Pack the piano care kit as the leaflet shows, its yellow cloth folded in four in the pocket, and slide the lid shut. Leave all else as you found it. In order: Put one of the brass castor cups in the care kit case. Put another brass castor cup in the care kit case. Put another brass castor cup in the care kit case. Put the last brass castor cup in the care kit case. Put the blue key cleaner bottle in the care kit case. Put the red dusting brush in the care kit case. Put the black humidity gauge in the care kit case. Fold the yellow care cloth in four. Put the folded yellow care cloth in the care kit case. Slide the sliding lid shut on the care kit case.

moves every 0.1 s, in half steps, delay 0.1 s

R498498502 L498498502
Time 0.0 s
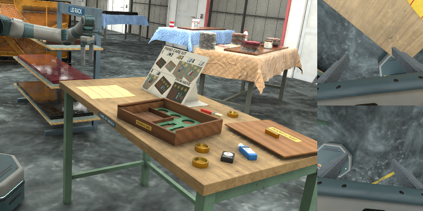C517 R317588613500600500483500402128e233517597 L395609815500600500483500402128e347576876

R498494502 L498494502
R498484502e504484500 L498484502e502486498
R498468502e504468500 L498470500e502472498
R498452502e504452500 L498454500e502456496
R496440502e504442502 L498440502e502446496
R496434502e504438502 L498434502e504444496
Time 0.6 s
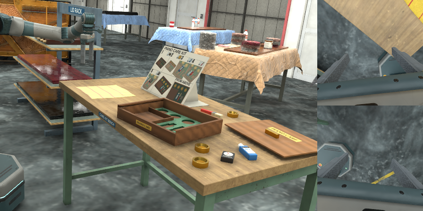C517 R317583613500600500483500402128e233513598 L395605814500600500483500402128e347572876

R498436502e504440502 L498436502e502444496
R498442502e506442503 L498442502e502446496
R498446502e506446501 L498446502e502448498
R498448500e504446500 L498448502e502450498
R498448502e504448500 L498450502e500450498
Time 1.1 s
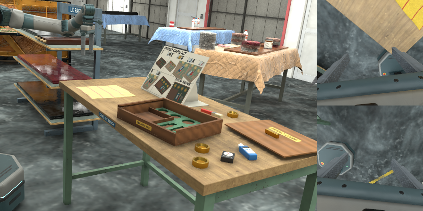C517 R317570613500600500483500402128e233501598 L395592814500600500483500402128e348560875

R498448502e506446501 L498450502e502450498
R498448502e506446501 L498450502e500450498
R498448502e506446501 L498448502e502450498
R498450502e504448500 L498450502e502452498
R498458502e504452498 L498458502e500456498
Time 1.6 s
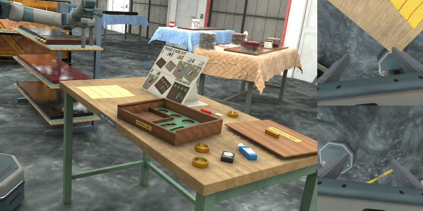C517 R317561613500600500483500402128e233490598 L395582814500600500483500402128e348549875

R498472502e506464499 L498472502e500468498
hold
hold
hold
hold
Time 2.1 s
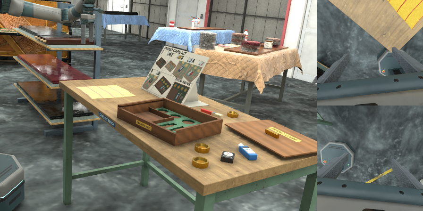C517 R317554613500600500483500402128e233484597 L395576815500600500483500402128e347543876

R499502514500498500460 L495496506498498496460
R499510528500496500460 L493498513499498492460e486490521
R501520548500496500460 L490498525499496488461e472476542
R502524562500494500489 L487500533499494486500e463468553
R503532575500492500500 L484500539500492482500e456466558
R506536585500490498500 L482500542498492480500e446470565
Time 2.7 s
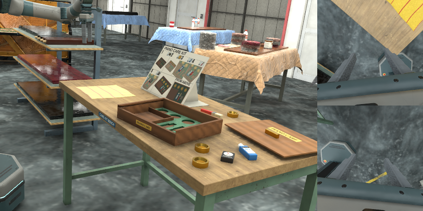C517 R317557618499600500484500401085e235482598 L394575817505600500484501401085e343539882

R509540591500490498500 L479502548498492478500e437472568
R509540593500490498500 L477502550498492476500e433476566
R511540593502490500500 L479502552498492476500
R511542593502488500500 L479502550498492476500
R511540593502488498500 L479500550498492478500
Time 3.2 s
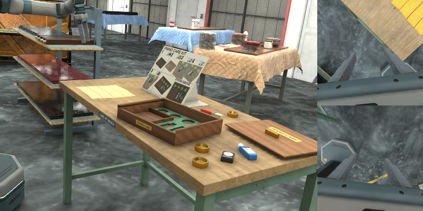C517 R319566638499600499492499400085e247475602 L390576828523597501491503400085e330534896

R511540593502488498500 L479500548498490478500
R509540595502490498500 L479500548498490476500
R509542595502490498500 L477502550498490476500
R509542597502490498500 L477502550498492476500
R511542595502488498500e610494549 L477502550498492476500
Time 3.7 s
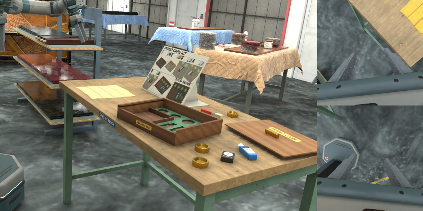C517 R322576658499600499501499400085e266467610 L386577838540592502499502400085e314532907

R509542595502488500500e609518534 L479500548498492476500
R510540589502490500500e604538526 L480498546498492478500
R506536581502490498500e592542523 L480496540500492480500
R505530571502492498500e581546520 L483496535500494482500
R504526559502494498500e565536518 L485498527500494484500
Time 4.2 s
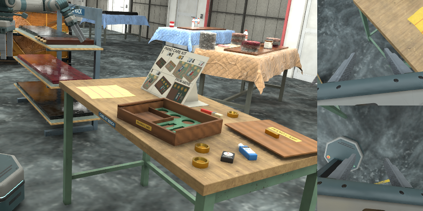C517 R324585678499600499509499400085e289470618 L382577849555583504506501400085e296528915

R502522544502496498500 L488498521499496488500
R501512528 L491496513
hold
R500500502 L496498500500500498500
R498500498
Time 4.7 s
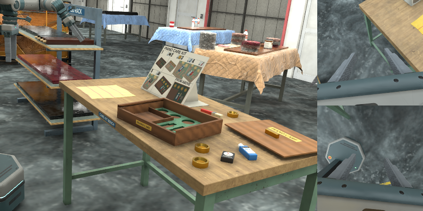C517 R325589687500600499512499401085e299474622 L380577854561579505508500400085e288525918

hold
hold
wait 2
R496498498
L496494498
R494498495
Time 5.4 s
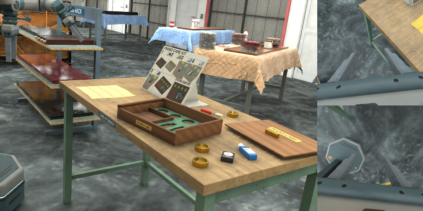C517 R325589687500600500512500401085e299474622 L380578853562579505508500400085e287526918

R496498498
hold
L498498500
hold
B501499500
B502497501
